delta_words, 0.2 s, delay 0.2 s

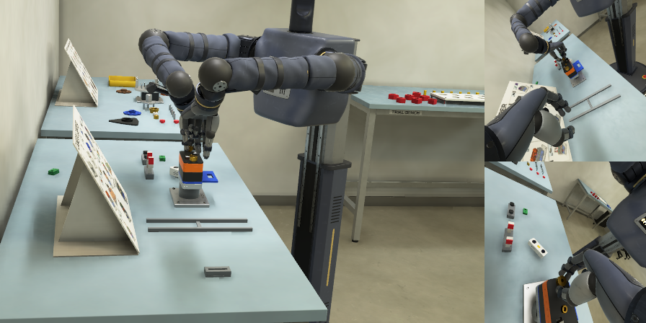R -116 492 1922, 0 100 0, 44 0 90, 17, tips 15 29 124, 24 62 126, 7 60 126, -10 40 66, -21 39 59. L -59 403 1537, 0 100 0, 30 0 -96, 26, tips 14 -26 124, 24 -67 125, 6 -67 125, -10 -40 66, -22 -39 60. Base. Camera 1490, 2 27 96, 100 -8 0

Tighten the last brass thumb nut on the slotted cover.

R left 1 down 1 away 1 cw 44 close 17t503520494i499493497m499493496r500500497l501500497 L right 0 open 1t500500500i500500500m500500500r500500500l500500500
